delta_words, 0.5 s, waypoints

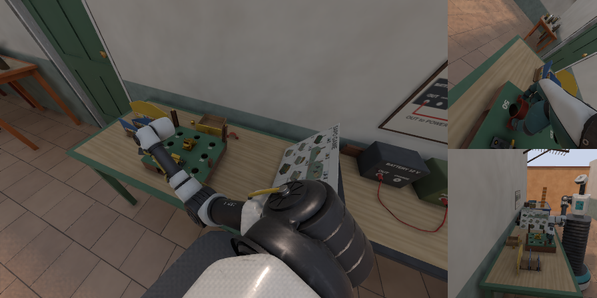R -305 560 470, 4 99 9, -91 0 42, 28, tips 15 16 124, 16 74 126, 6 45 62, -10 43 56, -22 42 51. Base. Head -46 46. Camera 665, 3 74 67, 100 -4 0

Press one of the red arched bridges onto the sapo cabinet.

R down 8 tipaway 0 close 15t501518497i501483497m500499501r500500500l500500500 B500500500
